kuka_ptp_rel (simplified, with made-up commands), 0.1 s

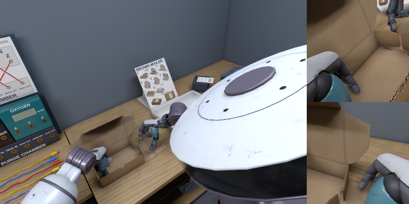R joints 55 48 -37 119 48 -63 55, 667 -120 50, -4 47 -88, 100 7 -1, 46, tips 22 12 152, 21 103 153, 8 54 93. L joints 74 50 -60 117 47 -64 38, 669 110 23, -3 -8 -100, -90 43 -1, 20, tips 21 -30 153, 22 -87 155, 9 -54 93. Torso joints 454. Base. Camera 16 202 808, 70 -42 -57, -56 -82 -9

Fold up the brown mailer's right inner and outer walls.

R: PTP_REL {A1 1.08, A2 0.87, A3 -0.25, A4 -0.96, A5 3.55, A6 0.19, A7 -4.62}
R: GRIP(46.4)
L: GRIP(28.9)
